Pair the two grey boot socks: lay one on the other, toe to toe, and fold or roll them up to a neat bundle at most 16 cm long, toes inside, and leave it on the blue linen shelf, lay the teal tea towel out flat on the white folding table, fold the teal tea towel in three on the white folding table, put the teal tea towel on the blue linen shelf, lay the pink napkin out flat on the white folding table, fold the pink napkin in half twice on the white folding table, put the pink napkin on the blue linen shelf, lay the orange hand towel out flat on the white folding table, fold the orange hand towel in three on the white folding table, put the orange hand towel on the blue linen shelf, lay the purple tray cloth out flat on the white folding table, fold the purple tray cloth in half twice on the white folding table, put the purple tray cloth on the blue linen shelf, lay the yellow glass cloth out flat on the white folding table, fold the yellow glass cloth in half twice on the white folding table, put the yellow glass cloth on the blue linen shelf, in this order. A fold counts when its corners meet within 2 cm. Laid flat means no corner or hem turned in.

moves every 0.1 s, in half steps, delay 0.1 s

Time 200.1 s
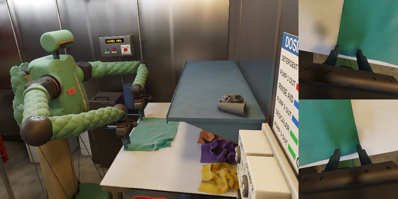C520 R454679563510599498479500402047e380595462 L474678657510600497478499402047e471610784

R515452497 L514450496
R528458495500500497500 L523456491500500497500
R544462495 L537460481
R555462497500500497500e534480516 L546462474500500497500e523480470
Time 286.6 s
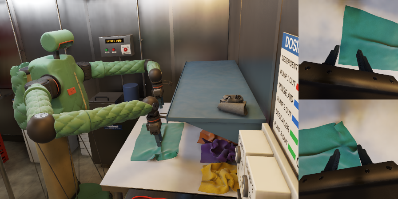C520 R501660531517599497485500401048e385593464 L510647626514599497480500402048e489603753

R465500504500500497503 L503502460500498497497
R456500505 L504504446500498494500
R452502507500502497500 L508504436500498494493
R450502510500502494496 L507506427500498494500
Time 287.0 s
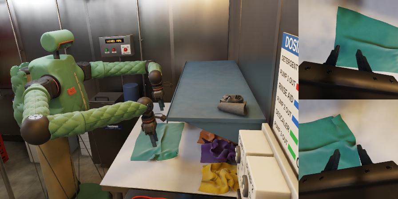C520 R494661531518598497485499401051e380594461 L511648617516599497481500402045e492604745

R448504511 L507508421498498493500
R450506510500500497500 L506510419
R453508509498502496500 L506510419497500495496e514508412
R454508508 L505512417498498493500
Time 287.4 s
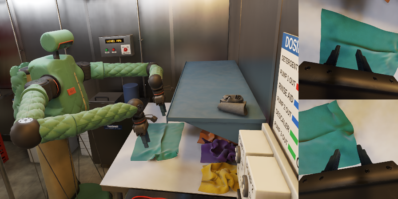C520 R483662533521598496484500401047e371595458 L513650600520598496482500402044e496606728

R458506509500500497500 L507512421
R467506508e485502495 L507514424498498496500
R475506508500500500503 L507514427498500496497
R481506507498502499500 L510516427498500496507
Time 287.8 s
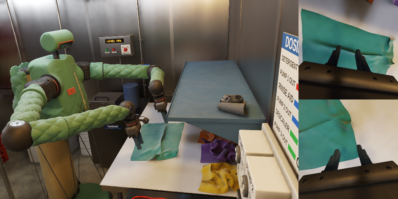C520 R475665534524597496484500401047e365596456 L514654582523597496483500401040e498607711

R479508506 L515522424498498496500
R479506506500500500495 L516522419498498496500e496510410
R480506504501500498500e493508499 L516522416498500496495
R482508503 L516522414498500496500e487514402
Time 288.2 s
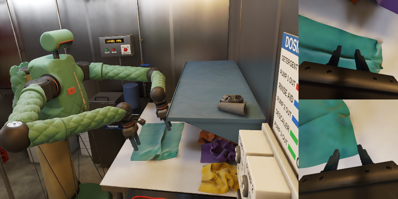C520 R471667535524597495483499402046e362597456 L517659565525597496484500401037e498608694

R485506503498502499500e498502499 L517524415498500496500
R485514503 L516534429498500496500
R490508505 L515526442
R490514505 L512532455498500496500
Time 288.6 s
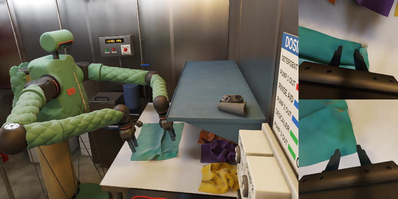C520 R468669534525597495482499402045e360597455 L521665546528596496484500401032e495611676

R493516502 L509532468500498497503
R496522502 L503536484499500502500
R499530504 L500540497499500504500
R502532504 L500538503500500506500e490524484
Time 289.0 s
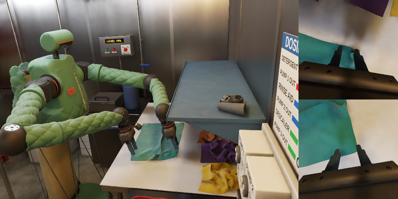C520 R466674535525597494482499402045e359599455 L523673538528596496485500401032e492615667

R502528501 L497532503500500506496
R499514502 L497516503
hold
R497496503 L497496503500500500497
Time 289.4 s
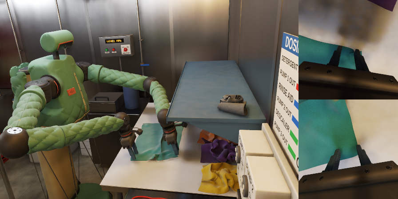C520 R467680534525597494482499402045e360602455 L524681538525597496485500401032e492618666

L499498502500500500490
hold
L500498503500500500510
L499496504
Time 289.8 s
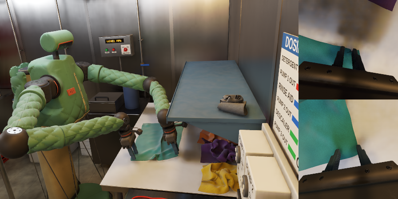C520 R467680535525597494482499402045e360602455 L524680538525597496485500401021e492619666

hold
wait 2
L499498502
R500500503 L499500502
R500502503 L499502502
